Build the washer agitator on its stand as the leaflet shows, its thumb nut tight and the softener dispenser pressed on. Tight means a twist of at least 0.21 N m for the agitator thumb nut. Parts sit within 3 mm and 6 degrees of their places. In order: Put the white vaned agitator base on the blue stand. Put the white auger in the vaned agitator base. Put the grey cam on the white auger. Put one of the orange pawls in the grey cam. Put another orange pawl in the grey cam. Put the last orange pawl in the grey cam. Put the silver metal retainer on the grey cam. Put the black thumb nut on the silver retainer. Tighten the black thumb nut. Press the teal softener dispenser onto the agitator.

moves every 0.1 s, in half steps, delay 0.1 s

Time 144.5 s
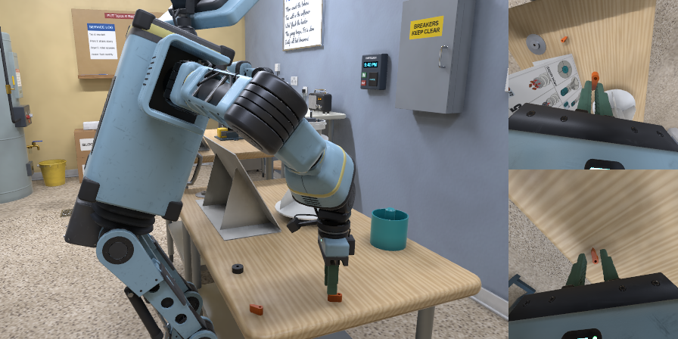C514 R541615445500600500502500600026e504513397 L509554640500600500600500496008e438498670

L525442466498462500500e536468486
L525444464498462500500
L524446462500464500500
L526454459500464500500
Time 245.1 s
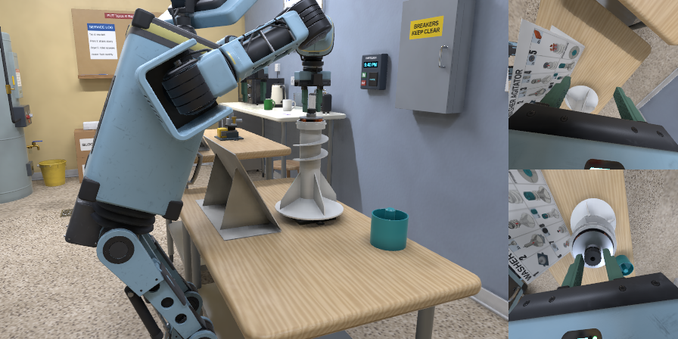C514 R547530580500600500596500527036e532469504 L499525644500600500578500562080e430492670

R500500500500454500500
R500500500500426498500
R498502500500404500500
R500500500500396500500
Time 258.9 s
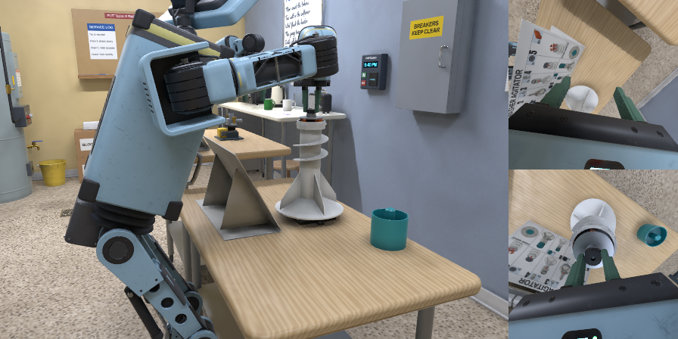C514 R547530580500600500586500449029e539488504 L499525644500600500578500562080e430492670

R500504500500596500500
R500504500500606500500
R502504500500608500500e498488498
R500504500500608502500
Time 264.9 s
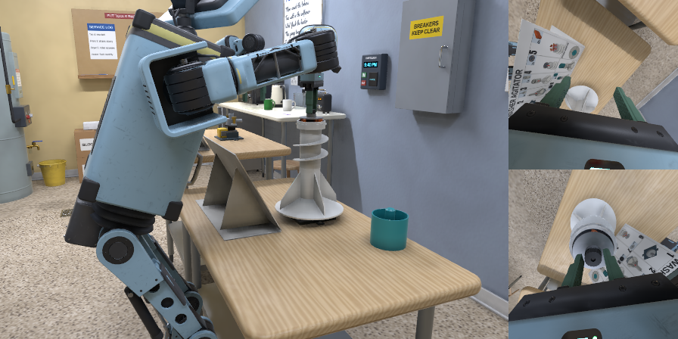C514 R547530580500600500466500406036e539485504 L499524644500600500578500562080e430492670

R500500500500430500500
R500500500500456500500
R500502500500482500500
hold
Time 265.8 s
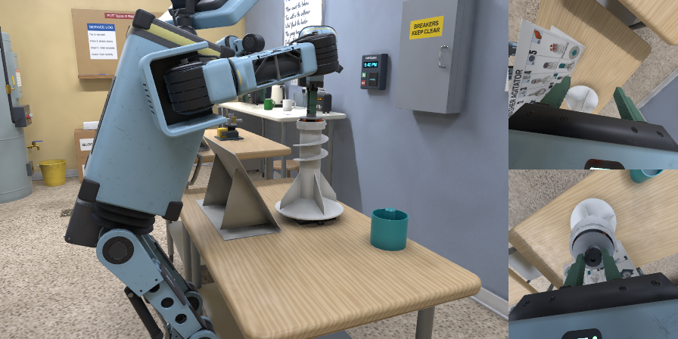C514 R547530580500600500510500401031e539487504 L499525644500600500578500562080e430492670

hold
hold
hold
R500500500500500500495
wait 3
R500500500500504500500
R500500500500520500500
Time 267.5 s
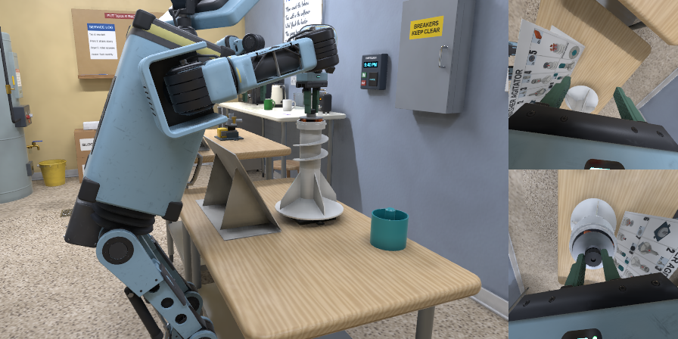C514 R547530580500600500423500436029e539484503 L499525644500600500578500562080e430492670

R500500500500592500500
R500498500500594500500
R500498500500590500500
R500498500500574500500
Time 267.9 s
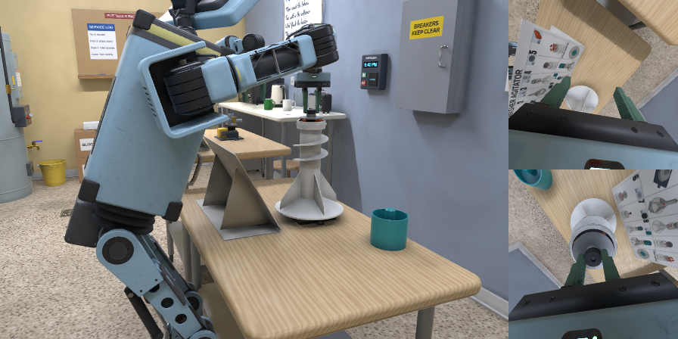C514 R547531580500600500400500500029e538482503 L499525644500600500578500562080e430492670

R500498500500554500500
R500498500500530500500e496488499
hold
hold
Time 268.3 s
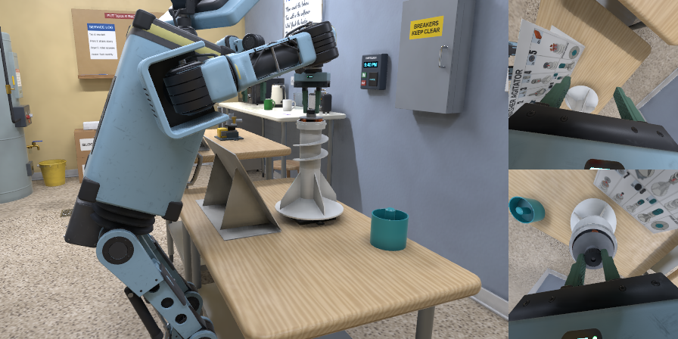C514 R547531580500600500409500541029e537481503 L499525644500600500578500562080e430492670

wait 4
R500496500
hold
hold
R500496500500506500500
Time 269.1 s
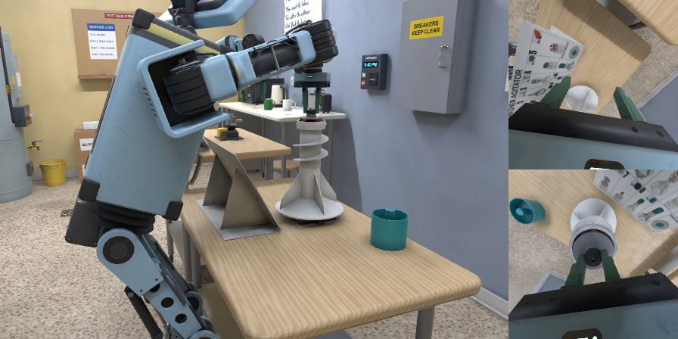C514 R547531580500600500409500541029e537480503 L499525644500600500578500562080e430491670

R500496500500514500500
R500496500500522500500
R500496500500528500500
R500496500500530500500
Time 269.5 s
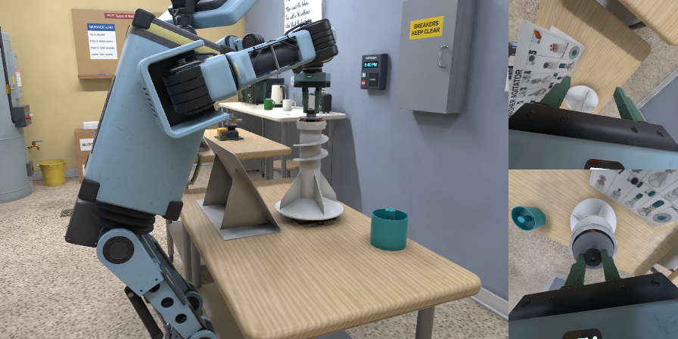C514 R547531580500600500415500552029e537480503 L499525644500600500578500562080e430491670

R500496500500530500500
R500496500500524500500
R500496500500518500500
hold
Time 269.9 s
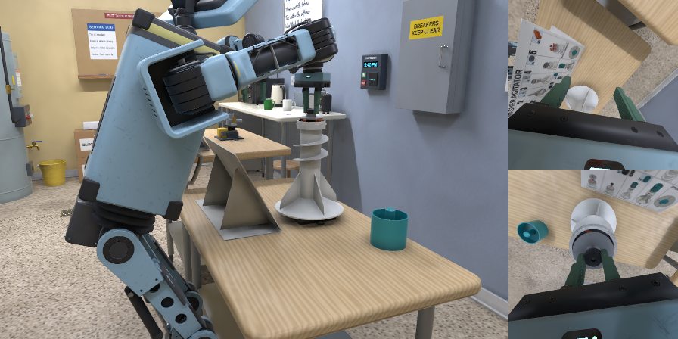C514 R547531580500600500426500567029e537479503 L499525644500600500578500562080e430491670

R500496500500504500500
hold
hold
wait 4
R500494498500506500500
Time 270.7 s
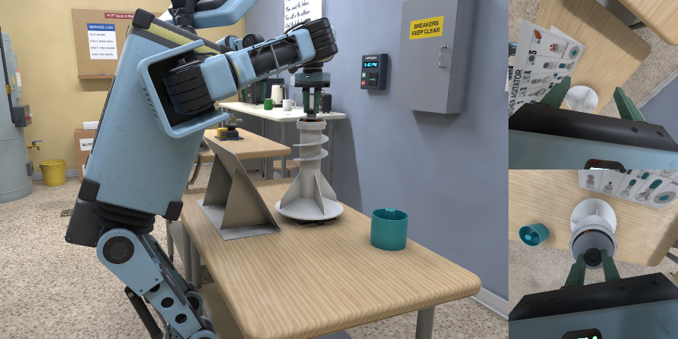C514 R547531580500600500428500570029e537479503 L499525644500600500578500562080e430491670

R500494498500514500500
R500494500500522500500
R500494500500528500500
R500494500502532500500
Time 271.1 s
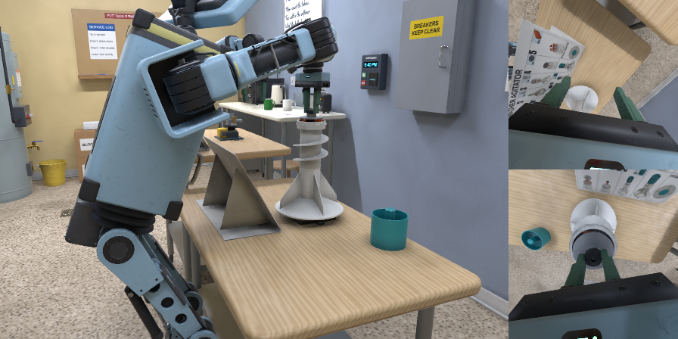C514 R547531580500600500435500576029e537479503 L499525644500600500578500562080e430491670

R500494500502532498500
R500494500500524498500
R500494498498518500500
hold
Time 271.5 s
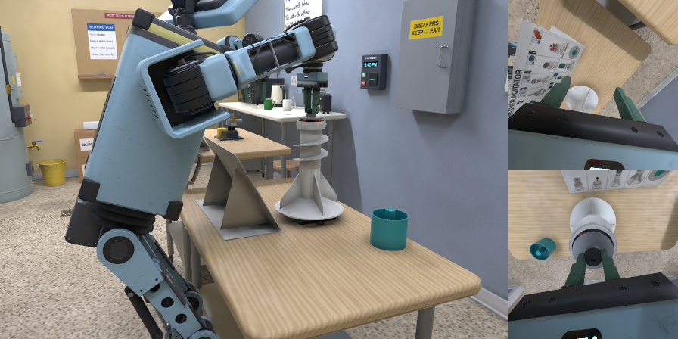C514 R547530580500600501452500588029e537478503 L499525644500600500578500562080e430491670

R500494498500504500500
hold
hold
R500496500500508500500
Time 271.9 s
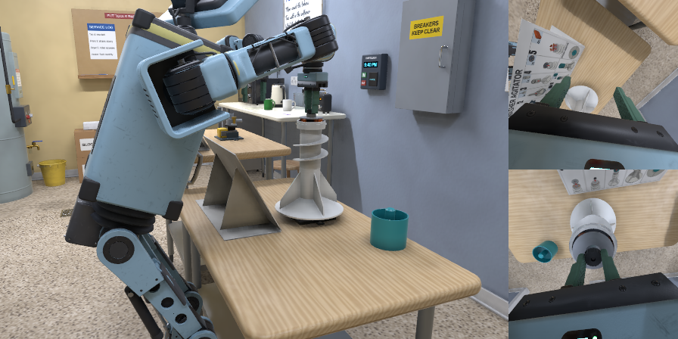C514 R547530580500600500456500590028e537478503 L499525645500600500578500562080e430491670

R500496500500516500500
R500496500500522500500
R500496500500528500500
R500496500500532500500
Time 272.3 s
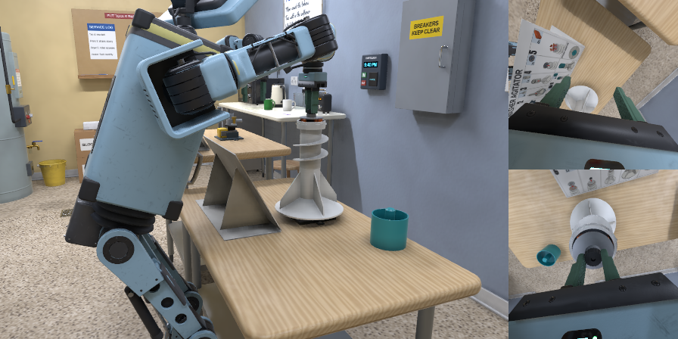C514 R547530580500600500467500594028e537478503 L499525644500600500578500562080e430491670

R500496498500532500500
R500496498500528500500
R500496500500520500500
R500496500500512500500
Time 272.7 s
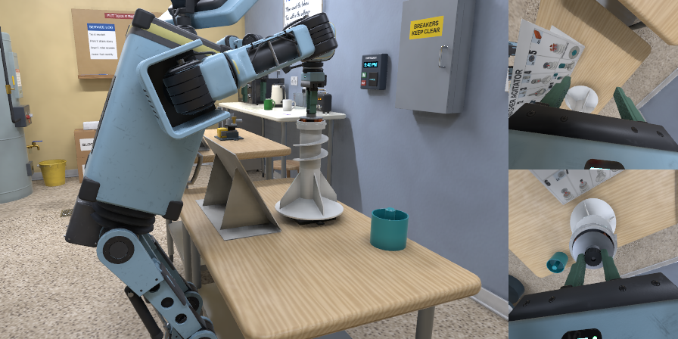C514 R547530580500600500486500599029e536477503 L499525645500600500578500562080e430491670

hold
hold
R500496500500508500500
R500496500500516500500
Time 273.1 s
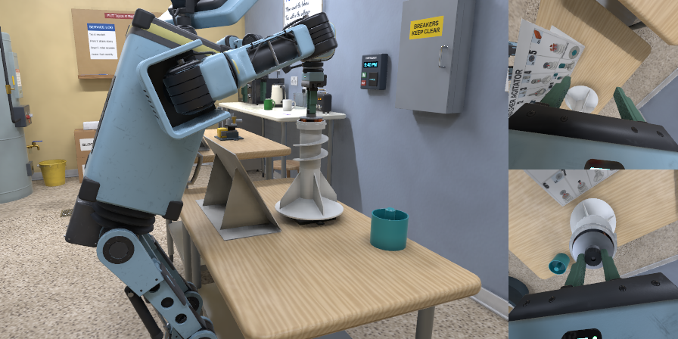C514 R547530580500600500490500599029e536477503 L499525644500600500578500562080e430491670

R500498498500524500500
R500498498500530500500
R500498498500532500500
R500498500500530500505
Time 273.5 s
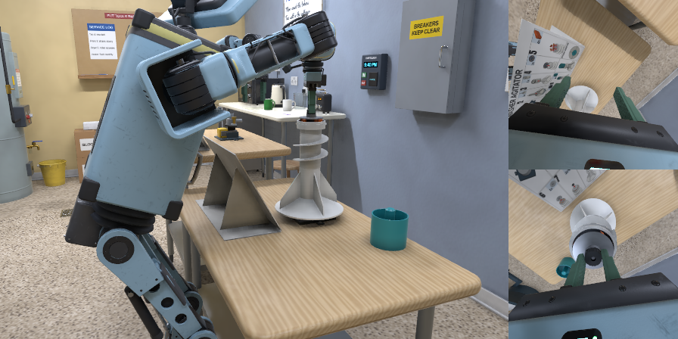C514 R547530580500600501508499600030e536476503 L499525644500600500578500562080e430491670

R500498500500526500500
R500498500500520500500
R500498498
hold
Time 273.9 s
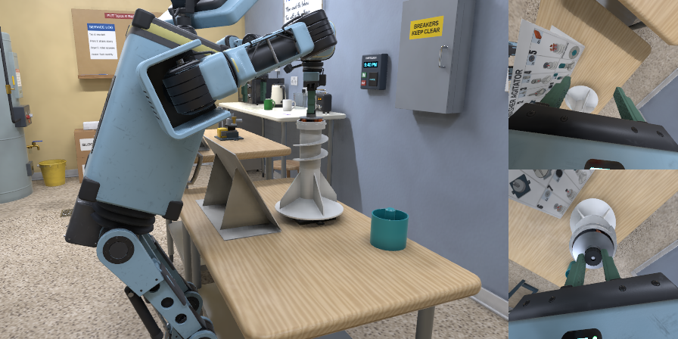C514 R547530580500600501524499597029e536475503 L499525644500600500578500562080e430491670

hold
R500498498498508500505
R500498498498514500500
R500498498500522500500
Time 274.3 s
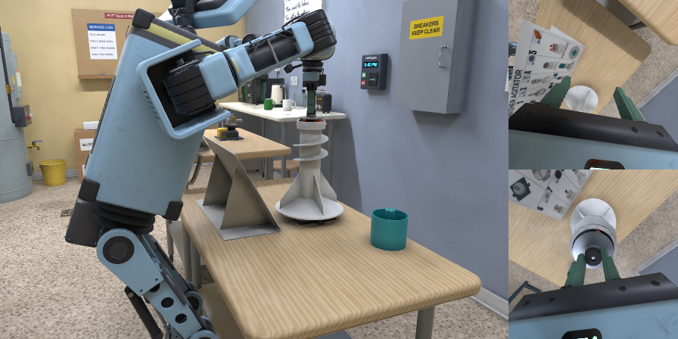C514 R547530580500600500527500596029e536475503 L499525644500600500578500562080e430491670

R502498500500530498500
R502498500500534500500
R502498498500532500500
R500498498500526500505
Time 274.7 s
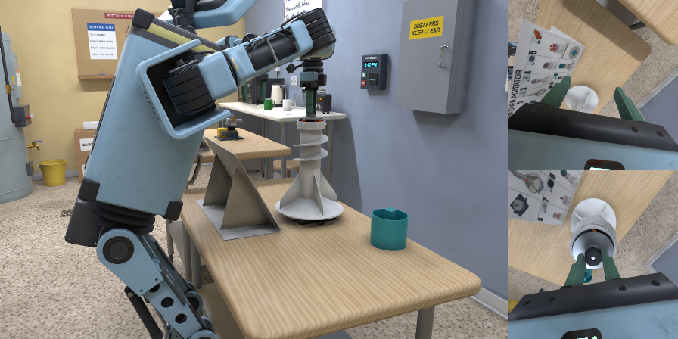C514 R547530580500600500546500589029e535475503 L499525644500600500578500562080e430491670

R500498498500520500500
R500498498500512500500
hold
hold
